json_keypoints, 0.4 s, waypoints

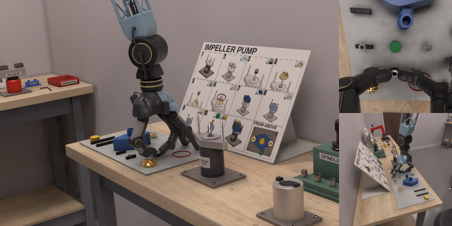R 606 -261 866, 1 0 -100, 96 27 1, 9, tips 0 -19 158, 30 109 169, 0 14 160, -30 109 169. Base. Camera 226 -1652 1334, 28 93 -24, 95 -31 -8
{"arm": {"points": [604.7, -261.4, 986.1, 591.9, -265.0, 866.0, 620.0, -257.0, 866.3], "thumb": [0.0, -18.8, 157.6], "index": [30.3, 108.6, 168.9], "middle": [0.0, 13.8, 159.7], "ring": [-30.3, 109.3, 168.9]}, "base": [0.0, 0.0, 0.000]}

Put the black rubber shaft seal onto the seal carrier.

{"arm": {"points": [605.4, -259.8, 993.3, 595.7, -263.5, 873.3, 615.0, -258.0, 873.3], "thumb": [0.0, -15.8, 156.6], "index": [30.3, 98.6, 174.7], "middle": [0.0, 8.2, 157.2], "ring": [-30.3, 101.7, 173.5]}, "base": [0.4, 0.0, 0.000]}
